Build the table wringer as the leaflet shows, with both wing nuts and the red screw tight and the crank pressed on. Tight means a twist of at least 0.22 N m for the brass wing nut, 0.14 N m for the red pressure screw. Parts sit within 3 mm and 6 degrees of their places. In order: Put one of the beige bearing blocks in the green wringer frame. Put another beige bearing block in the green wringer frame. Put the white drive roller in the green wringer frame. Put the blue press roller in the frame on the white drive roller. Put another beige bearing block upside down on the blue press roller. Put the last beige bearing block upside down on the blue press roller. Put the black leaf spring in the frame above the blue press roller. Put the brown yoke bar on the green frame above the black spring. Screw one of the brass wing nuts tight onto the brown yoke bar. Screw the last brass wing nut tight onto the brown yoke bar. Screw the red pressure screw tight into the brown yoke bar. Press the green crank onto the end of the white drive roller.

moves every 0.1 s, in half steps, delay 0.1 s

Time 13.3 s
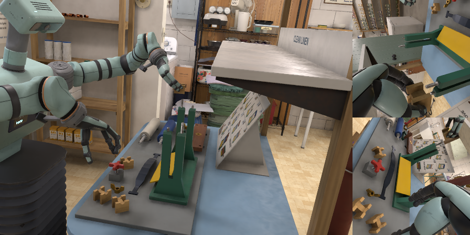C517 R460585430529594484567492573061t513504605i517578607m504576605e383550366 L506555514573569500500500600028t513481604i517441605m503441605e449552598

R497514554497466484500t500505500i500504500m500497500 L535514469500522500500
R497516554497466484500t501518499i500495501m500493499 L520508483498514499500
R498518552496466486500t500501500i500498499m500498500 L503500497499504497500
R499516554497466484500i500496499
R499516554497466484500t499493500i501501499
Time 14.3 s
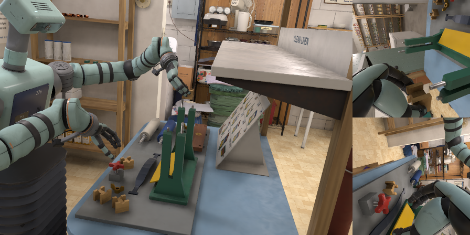C517 R461595462559580509501488599049t513510604i518572605m504570605e402570371 L513558507572569487517500598028t513481604i517441605m503441605e454556591

R497516554497464484500t500505500i500496500m500497500
R498516552497466484500t500498500m500499500
R498514552497466484500t500499500i500498500m500498500
R497516554496466486500
R498518552496468486500i500499500m500499500
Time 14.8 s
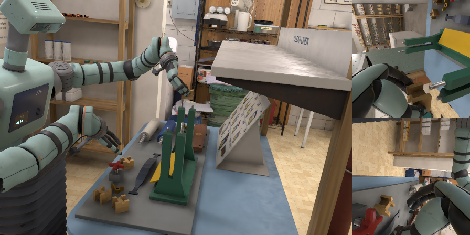C517 R462600477564572527466494594042t513512604i518567605m504567605e412579379 L513558507572569487517500599028t513481604i517441605m503441605e454556591

R504528541497476489500i500499500
R506538527498486493500
R504524514499494497500
hold
hold
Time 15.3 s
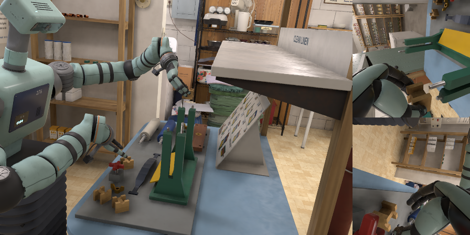C517 R463607486564568536451499587042t513512604i518566605m504567605e418586386 L514558507572569487517500598028t513481604i517441605m503441605e454556591

hold
hold
R499498497
hold
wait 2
L498518499500502500500
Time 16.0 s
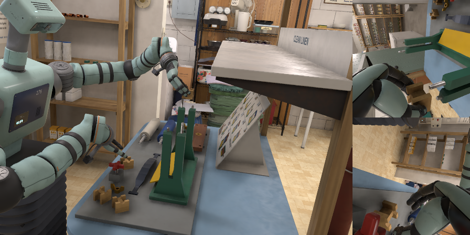C517 R463607486564568536452499587042t513512604i518566605m504567605e418586386 L513558507572569487517500598028t513481604i517441605m503441605e454556591

L501538498500506500500
R498498499 L501538498
L499530497
L496524499
L496520501
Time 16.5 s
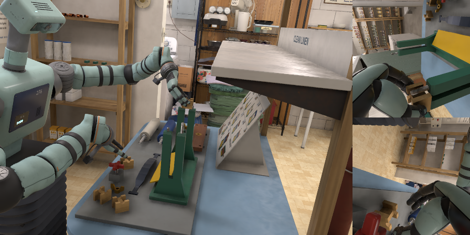C517 R463607485564568536452499588042t513512604i518566605m504567605e418586386 L514567506571569485520500598028t513481604i517441605m503441605e454561592

L496526501
L498536499
L498554499e496526505
L497568501
L497572501
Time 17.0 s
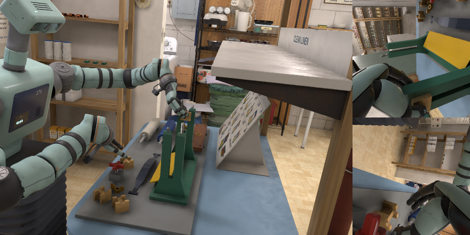C517 R463607485564568536452499587042t513512604i518566605m504567605e418586386 L514577506571569486520500598028t513481604i517441605m503441605e452567594

L497572501t500481495
L497564501
L497552501
L497538501
L497526501t501486497i500509498m500505499
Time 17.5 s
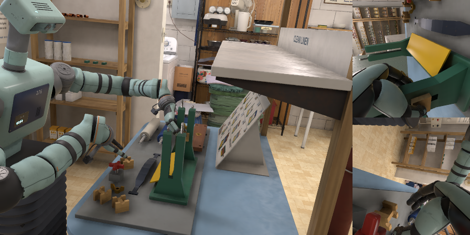C517 R463607485564568536452499588042t513512604i518566605m504567605e418586386 L514597507571569485520500598028t512481604i517441605m503441605e450577596

Lt500495499i500503499m500502499
L498500499t500501500i500499500m500499500
Lt500501500i500499500m500499500
Lt500502500i500498500m500498500
Lt500502500i500498500m500498500
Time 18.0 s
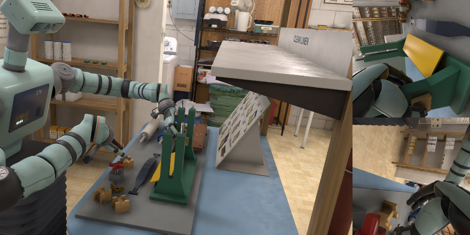C517 R463607485564568536452499588042t513512604i518566605m504567605e418586386 L514600507571569485520500598032t512483604i517439605m503439605e450579596

Lt500505500i500495500m500495500
Lt500506500i500494500m500494500
hold
hold
hold
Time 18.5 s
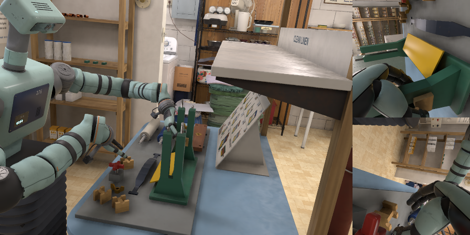C517 R463607485564568536452499587042t513512604i518566605m504567605e418586386 L514600507571569485520500598045t512490604i517432605m503432605e450579596

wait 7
R503514503501498498500 L479480501
R508532507 L461460504
R508532507 L454454506
R506526506 L456458507
R506520506 L472474503
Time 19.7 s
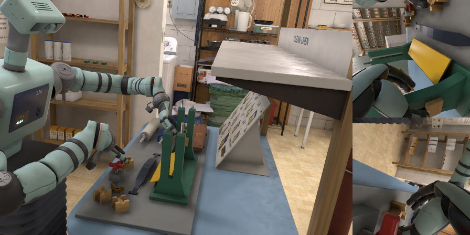C517 R465613487564568537451499587042t513512604i518566605m504567605e417590387 L507593508571569486520500598045t512490604i517432605m503432605e448575599

R504516506
hold
R500500500
hold
Rt500505500i500495500m500495500
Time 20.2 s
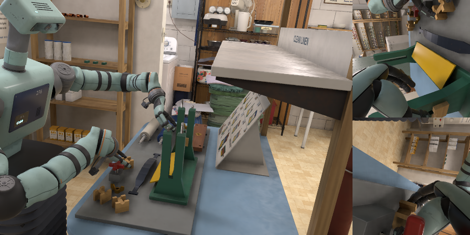C517 R466617488564568537451499587042t513512604i518566605m504567605e418593389 L504591508571569486520500598045t512490604i517432605m503432605e447573601

hold
Ri500495500m500495500
Rt500504500i500494500m500495500
Rt500504500i500494500m500495500
Rt500499500i500499500m500495500
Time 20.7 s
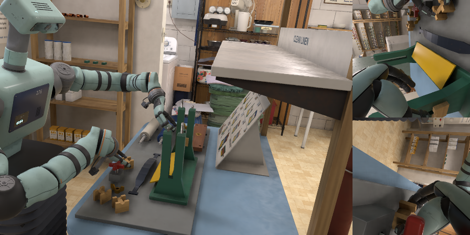C517 R466617488564568537451499587031t513516605i518560606m504560605e418593389 L504591508571569485520500598045t512490604i517432605m503432605e447573601

R498488499t500505499i500497499m500499499
R498474499t501513498i500493498m500498499
R498462499t502521495i499489497m500496498
R498456499i499488497m500494498
R498464499t502520495i499486497m500493498
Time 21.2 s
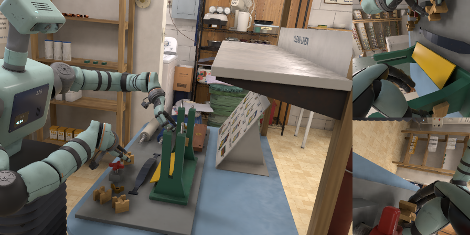C517 R466611487564568537451499587028t513518604i518559605m504559605e419590388 L504591508571569485520500598045t512490604i517432605m503432605e447573601

Ri500486496
R497494501t501519495
hold
hold
R508472488502504501500 L483496513501490504500t500501500i500499500m500499500
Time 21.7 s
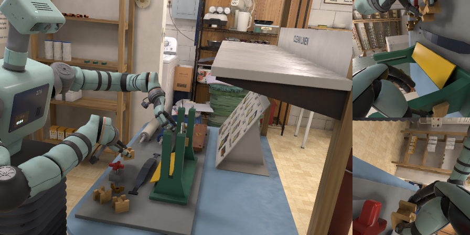C517 R467608488564568537451499587028t512518604i518558605m504559605e420587388 L504591508571569485520500598045t512490604i517432605m503432605e447573601

R521446475502512501500 L465498529501478511500t500502500i500497500m500498500
R528432467500516500500 L455500540500472515500m500497500
R531422462498518499500 L450502545499468516500t501502500
R534418460500518500500 L451504547498468518500t501502500i500498500m500498500
R536416461500520500500 L455504548498466518500t500502500m500498500
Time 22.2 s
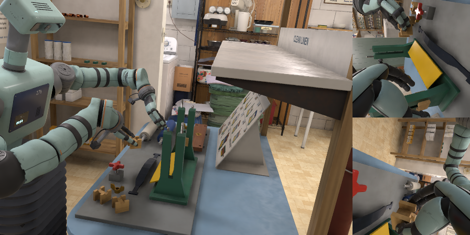C517 R474592479568568528462499593028t512518604i518558605m504559605e420577385 L494592518564577501496502600050t513492604i517429605m503429605e442568607

R536420461500520500500 L461504548496466518500t500502500i500498500
R536422459501522498500 L472502548493466517500t500502500i500498500m500498500
R541426452501524498500 L480504548491466516500t500502500
R547432446500526500500 L487504546489468515500t500502500i500498500m500498500
R553440441500528500500 L490504543487468513500
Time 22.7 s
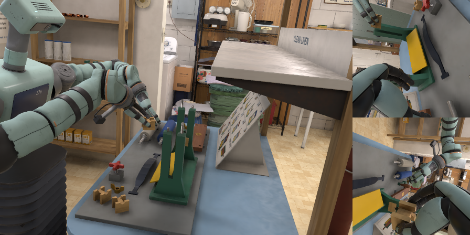C517 R485571466572568514483499598028t512518604i518558605m504559605e419563382 L485594532548586514464505593055t513494604i517427605m503427605e432561616

R555448440498528499500 L490506543487468513500
R555454440498530499500 L492506544487468513500t500501500
R552462443501530498500 L496504545487466513500t500502500i500499500m500499500
R543470451501526498500 L495504547487466513500
R532478460498520499500 L495506547487468513500i500499500m500499500
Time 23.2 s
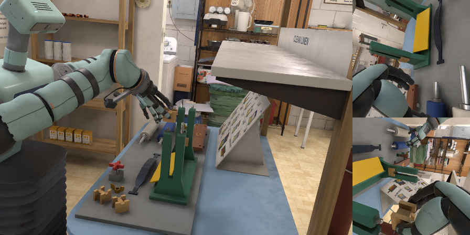C517 R501559449573568494510498600028t512518604i518558605m504559605e419555383 L484596545532593515436510576058t513496604i518425605m503425605e422554621

R518488476499512497500 L494506544487468513500
L494506544487468513500t500501500i500499500m500499500
L494506544487468513500
L496504545487466513500t500501500i500499500m500498500
L496504545487466513500t500501500i500499500
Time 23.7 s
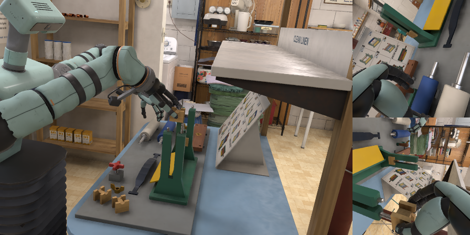C517 R504557445573568488517499599028t512518604i518558605m504559605e419553383 L482599557516598510414509551060t513497604i518424605m503424605e413546624

Rt503520495 L494504544487468513500t500501500i500498500
L493504546487468513500t500501500i500499500
R496496499 L495508542487470513500
L496524532491478510500
L496536520496486505500
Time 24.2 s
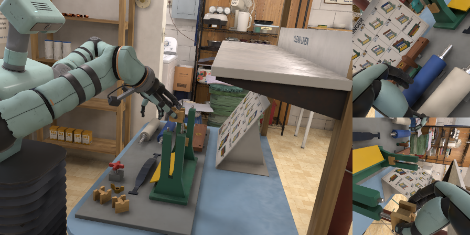C517 R504557445573568488517499599028t513518605i518558605m504558605e419553383 L481602569502600500403502522063t513498604i518423605m503423605e406538623

L497524510499492502500
hold
L498498499500500500500
hold
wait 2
R497520501497500501500
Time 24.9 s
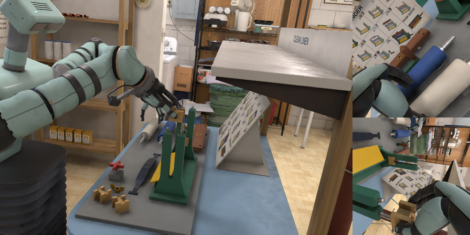C517 R504557445573568488517499599028t513518605i518558605m504558605e419553383 L481607571500600499402500518063t513498604i518423605m503423605e406539624

R497540503
R496538501
R496530499
R496522499
R496520499 L496496501
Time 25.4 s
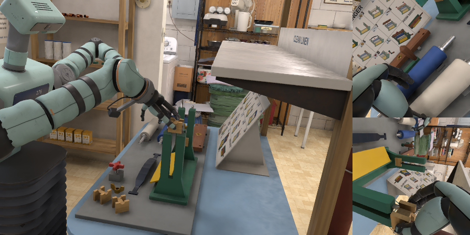C517 R504565445572568488517500599028t513518605i518558605m504558605e418557382 L481607571500600499402500518063t513498604i518423605m503423605e406539624

R496526499
R496538499e497516497
R498554499
R498566499
R498572499t501520494
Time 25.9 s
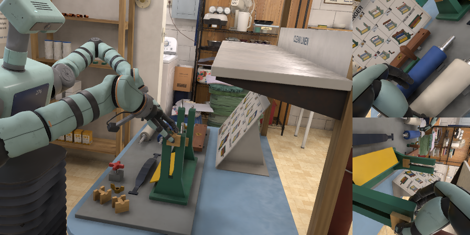C517 R504576445572568488517500599028t513518605i518558605m504558605e417562381 L481607571500600499402500518063t513498604i518423605m503423605e406539624

R501572498
R498566499
R496558499
R498542499
R498526499t501515497i499491498m500495499
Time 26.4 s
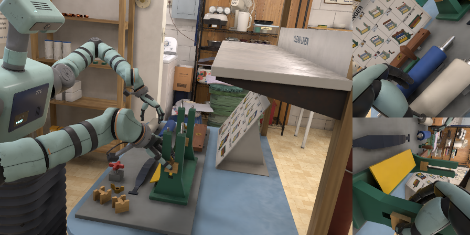C517 R504596445572568488517500599028t513518604i518558605m504558605e415572380 L481607571500600499402500518063t513498604i518423605m503423605e406539624

R496512499t500505499i500497499m500498499
Rt500499500i500501500m500501500
Rt500499500i500501500m500501500
Rt500499500i500502500m500502500
Rt500498500i500502500m500503500
Rt500495500i500507500m500506500
